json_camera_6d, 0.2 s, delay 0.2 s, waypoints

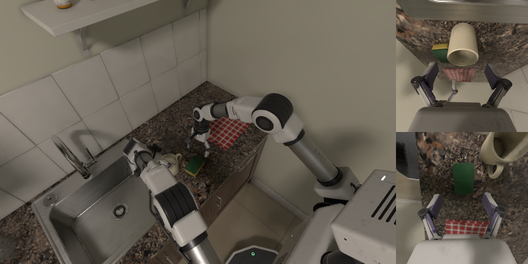R 0 90 976, -10 78 61, -83 -40 38, 85. L -154 129 941, 36 30 88, -72 -51 47, 96. Camera 1835, -3 -64 -76
{"right": {"position": [0.000, 0.090, 0.976], "rotation": [-0.542, 0.471, -0.696, -0.834, -0.405, 0.375], "gripper": 0.085}, "left": {"position": [-0.154, 0.129, 0.941], "rotation": [-0.594, 0.804, -0.036, -0.722, -0.512, 0.466], "gripper": 0.096}}

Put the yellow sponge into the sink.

{"right": {"position": [0.000, 0.089, 0.976], "rotation": [-0.542, 0.472, -0.696, -0.834, -0.405, 0.375], "gripper": 0.085}, "left": {"position": [-0.151, 0.132, 0.950], "rotation": [-0.589, 0.807, -0.042, -0.729, -0.507, 0.460], "gripper": 0.096}}
